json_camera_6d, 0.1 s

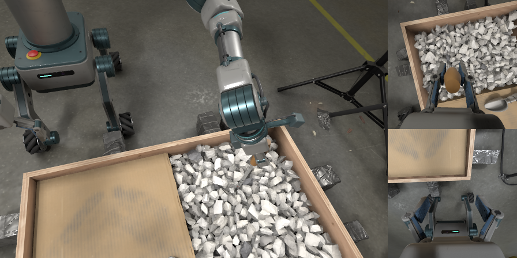R -408 30 537, -9 54 83, -95 20 -23, 96. L 172 67 590, 40 49 78, 5 83 -55, 28. Camera 981, 8 -54 -83
{"right": {"position": [-0.408, 0.030, 0.537], "rotation": [0.286, 0.816, -0.503, -0.954, 0.196, -0.225], "gripper": 0.096}, "left": {"position": [0.172, 0.067, 0.590], "rotation": [0.917, -0.258, -0.306, 0.052, 0.834, -0.549], "gripper": 0.028}}

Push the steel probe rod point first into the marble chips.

{"right": {"position": [-0.408, 0.031, 0.538], "rotation": [0.286, 0.816, -0.503, -0.955, 0.196, -0.225], "gripper": 0.096}, "left": {"position": [0.171, 0.071, 0.596], "rotation": [0.916, -0.150, -0.371, -0.087, 0.831, -0.550], "gripper": 0.000}}
